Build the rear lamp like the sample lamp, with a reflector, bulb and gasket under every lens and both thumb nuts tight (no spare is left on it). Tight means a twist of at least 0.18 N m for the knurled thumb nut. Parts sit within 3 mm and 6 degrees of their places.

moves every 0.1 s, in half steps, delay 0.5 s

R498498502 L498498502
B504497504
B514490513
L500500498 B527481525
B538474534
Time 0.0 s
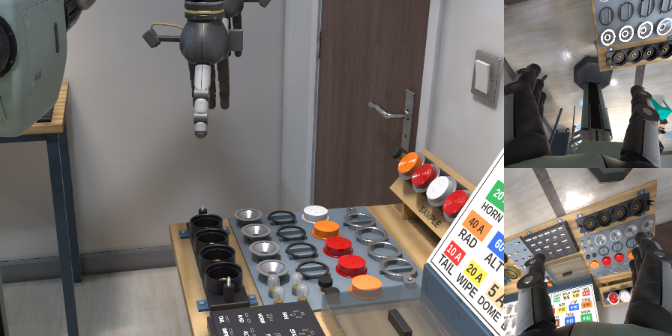C522 R480579508500600500505500600126t500425645i523574647m500574647r477574647e413493472 L484576597500600500495500400126t500576645i523426647m500426647r477426647e445501661

B542471537
R506504494 B539473535
B531479528
B518488517
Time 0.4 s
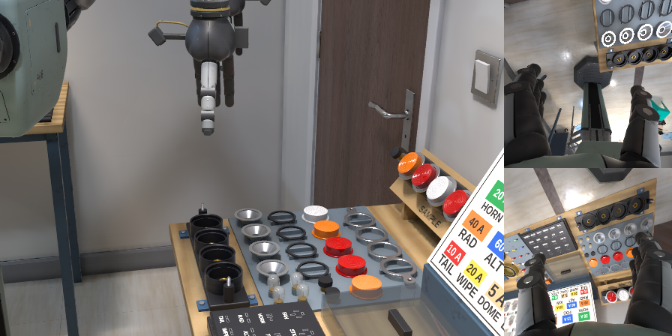C522 R487578510501600500501500600126t500425645i523574647m500574647r477574647e423493470 L487576599500600500499500400126t500576645i523426647m500426647r477426647e447501659

hold
hold
hold
hold
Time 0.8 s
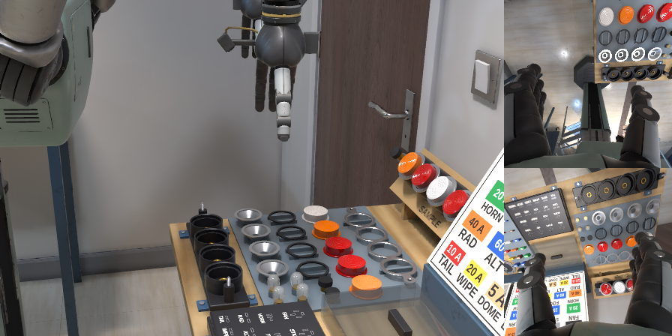C522 R513581508499600500491500600126t500425645i523574647m500574647r477574647e450493465 L505577597499600500509501400126t500576645i523426647m500426647r477426647e455501655

hold
hold
hold
hold
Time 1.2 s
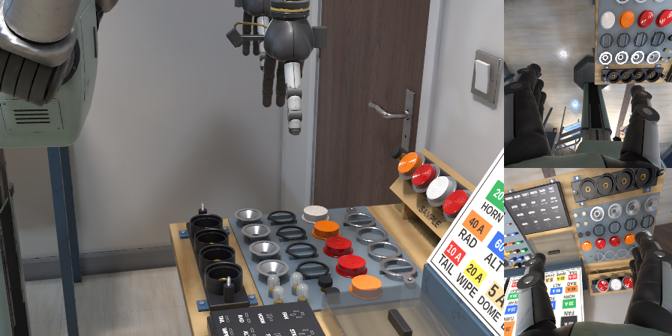C522 R511578511501600500490500599126t500425645i523574647m500574647r477574647e451493464 L502576600500600500510500401126t500576645i523426647m500426647r477426647e454500656

hold
hold
hold
R502500498
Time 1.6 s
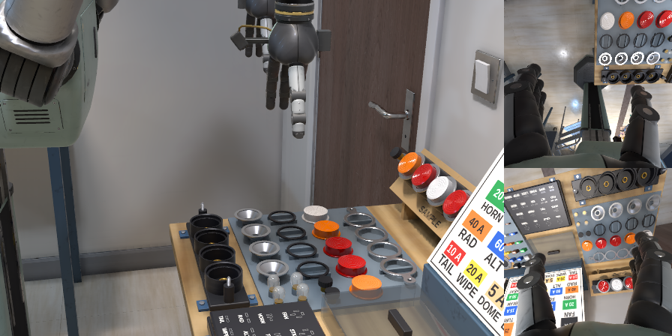C522 R514580510499600500490500599126t500425645i523574647m500574647r477574647e452493465 L504577598499600500510500401126t500576645i523426647m500426647r477426647e455501655

R500496492500502500500
R497492486500506498500
R495490480500508496500
R494490474500508496500e483496491
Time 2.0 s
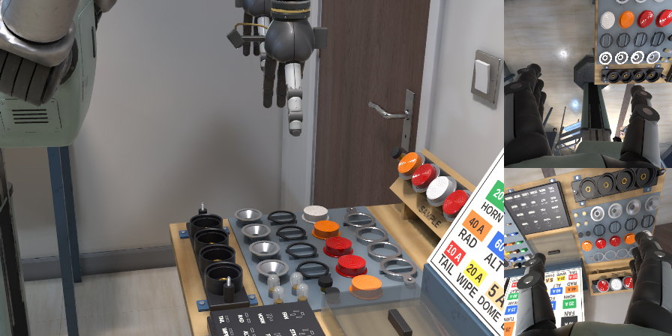C522 R513579510500600500490500599126t500425645i523574647m500574647r477574647e452493465 L503576599500600500510500401126t500576645i523426647m500426647r477426647e455501656

R496488468500510496500e479496489
R496486464502512496500e477498485
R495486458502514496500e475498482
R493484452502516494500e471500478
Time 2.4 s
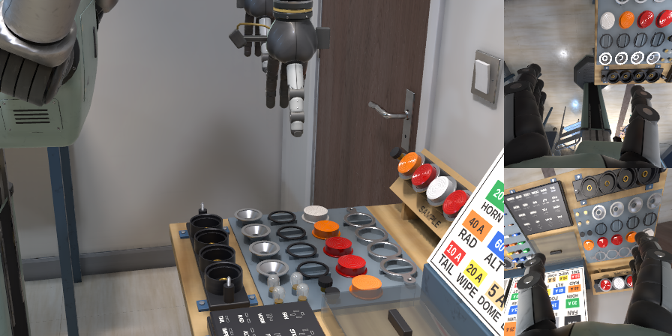C522 R513578507501600500493500600126t500425645i523574647m500574647r477574647e450493463 L504576599500600500510500401126t500576645i523426647m500426647r477426647e455501656

R489484451502516494500e466502476
R487484447502518494500e464504474
R484486443504520494500e460506472
R482488443506520496500e458508471
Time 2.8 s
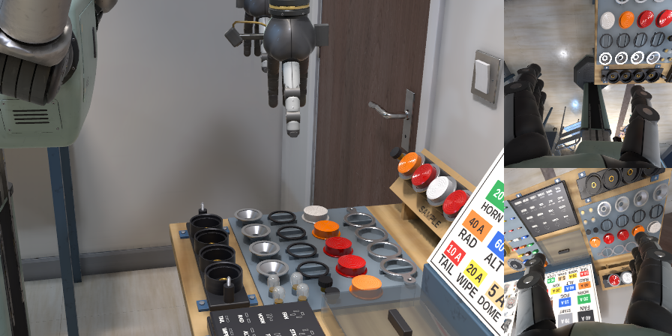C522 R513576499504600501502499600126t500425645i523574647m500574647r477574647e444492459 L504576599500600500510500401126t500576645i523426647m500426647r477426647e455501656

R478492443506520496500e458512469
R476494443506522496500e456516467
R475498445508522496500e454520467
R471502448510522495500e452526465
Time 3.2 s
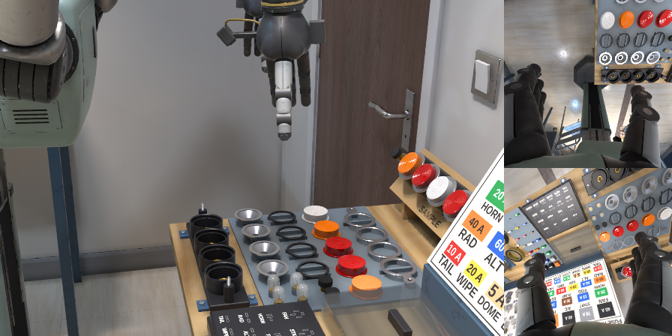C522 R510573487509600502515496599126t500425645i523574647m500574647r477574647e435493452 L503576599500600500510500401126t500576645i523426647m500426647r477426647e455501656

R469508452512520495500e454530463
R469514456514520497500e456536463
R468520462514520499500e460540464
R468524470514518499500e462546464
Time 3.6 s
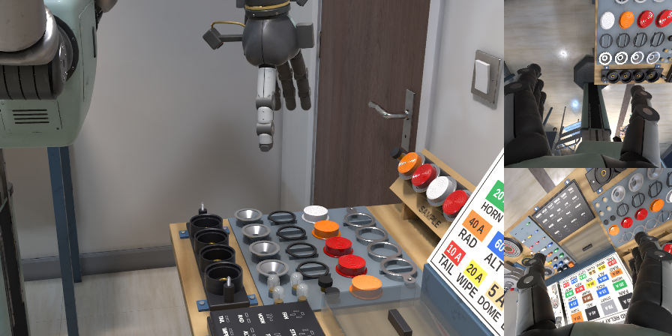C522 R506572475513599507531490595126t500425645i523574647m500574647r477574647e424497444 L504576599500600500510500401126t500576645i523426647m500426647r477426647e455501656

R471528478516516499500e466550464
R471534488518516501500
R474536498518514501500
R478538505518510503500e484562469
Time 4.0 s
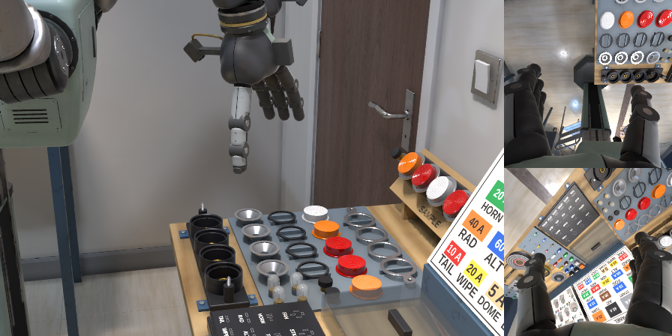C522 R500575465517597515544479587126t500425645i523574647m500574647r477574647e413506436 L503576599500600500510500401126t500576645i523426647m500426647r477426647e455501656

R481540515520506503500e492566470
R486542525520504503500e498568472
R488540533518502503500e504568476
R489540543516500505500e515568479
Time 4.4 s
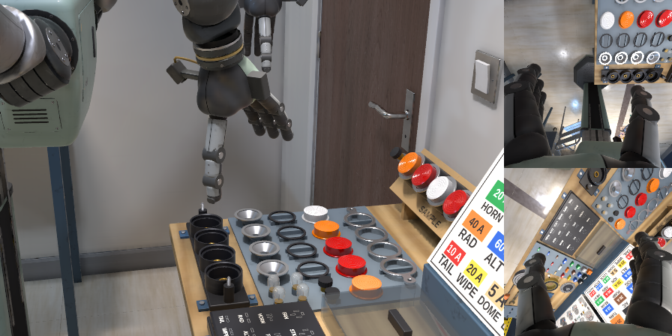C522 R494583461520595526554468578126t500425645i523574647m500574647r477574647e405518428 L503576599500600500510500401126t500576645i523426647m500426647r477426647e455501656

R491536551516498505500e523566481
R494532557516494505500e529562484
R496528560514492503500e535558490
R494526564510490503500e540554492
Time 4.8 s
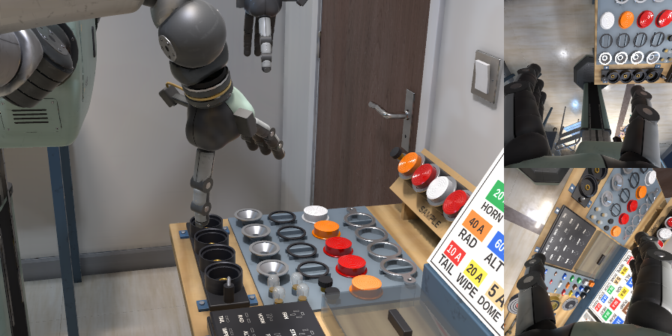C522 R491592466519590539558458570126t500425645i523574647m500574647r477574647e404533422 L503576599500600500510500401126t500576645i523426647m500426647r477426647e455501656

R494520568508488503500e546544495
R492518569506486506500e554540499
R492512567504484504500e556532502
R492510565502484502500
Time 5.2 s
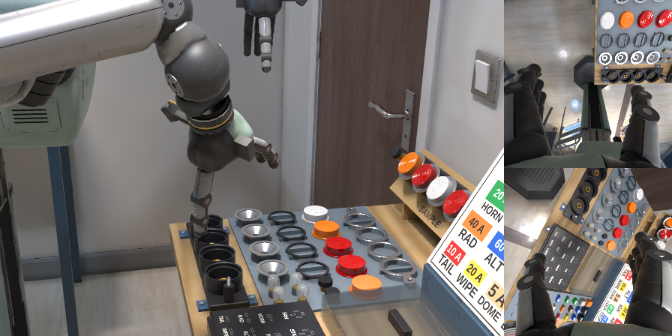C522 R490600478514585550557452567126t500425645i523574647m500574647r477574647e409546418 L503577599500600500510500401126t500576645i523426647m500426647r477426647e455501656

R490508561500484502500
R487508555496484502500e559508510
R487506551494484502500e559506512
R487506545492484500500e555500513
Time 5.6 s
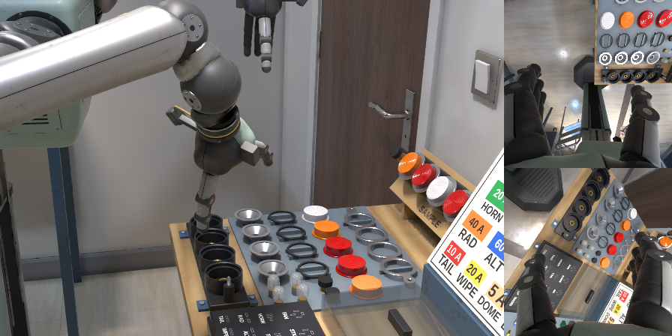C522 R489604492506583555551450570126t500425645i523574647m500574647r477574647e419555418 L504576599500600500510500401126t500576645i523426647m500426647r477426647e455501655

R486504539490484499500e551482515 Le502504498
R486502531488486499500e545472515
R484502527484486499500e549466519
R485502521482488499500e545466519
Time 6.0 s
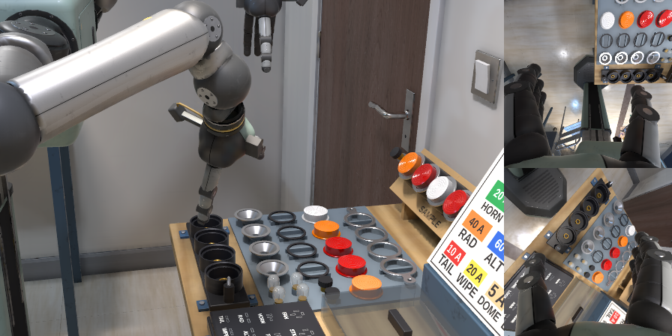C522 R487606504498584554543453577126t500425645i523574647m500574647r477574647e431557420 L504576599500600500510500401126t500576645i523426647m500426647r477426647e455500656

R487502513484490497500e535466520
R490500505484492497500e529462518
R490502501482492497500e529460518
R490502497482492497500e525462518
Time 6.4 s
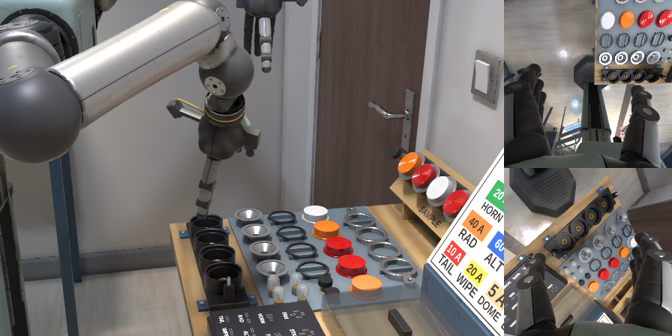C522 R485607511493589545534460585126t500425645i523574647m500574647r477574647e441552423 L503576599500600500510500401126t500576645i523426647m500426647r477426647e455500656

R494498494482494495500e519460519
R495498490482496495500e515458517
R495498486484498495500e511460515
R495496484484500495500e507462516
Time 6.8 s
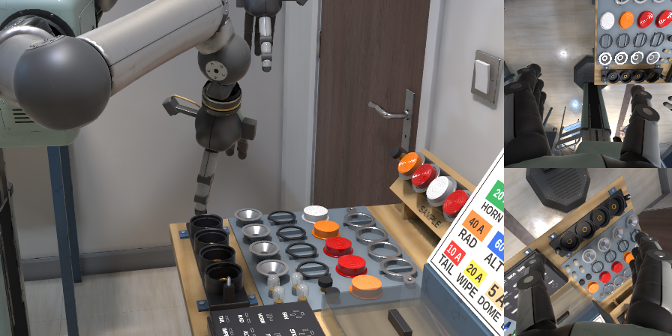C522 R483608512492594533528471592126t500425645i523574647m500574647r477574647e448544427 L503577599500600500510500401126t500576645i523426647m500426647r477426647e455501656

R495498484486500497500e505466516
R497496482486500497500e503466514
R497494484486500497500e503466514
R497494484488500497500e503472514
